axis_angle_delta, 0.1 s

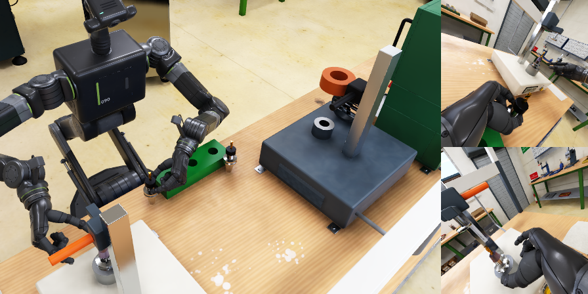R 666 -416 169, 74 52 -44, 57 -82 0, 47, tips 15 4 125, 15 89 125, 6 43 74, -10 40 66, -22 39 59. L 554 -143 77, -23 -87 -43, -97 26 0, 12, tips 15 -28 124, 15 -67 125, 7 -44 67, -10 -40 59, -21 -40 54. Camera 1233 -538 962, -52 51 -68, 66 75 6

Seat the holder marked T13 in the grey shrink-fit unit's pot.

right position: 0.0 0.0 0.0; gripper: 4.7; thumb: -0.1 0.1 0.0; index: 0.0 0.1 0.0; middle: 0.0 0.0 0.1; ring: 0.0 0.0 0.0; little: 0.0 0.0 0.0
left position: 0.0 0.1 0.6; gripper: 0.0; thumb: 0.5 -4.1 -2.0; index: 0.8 3.9 -2.0; middle: 0.0 0.0 -0.2; ring: 0.0 -0.1 -0.2; little: 0.0 0.0 -0.1
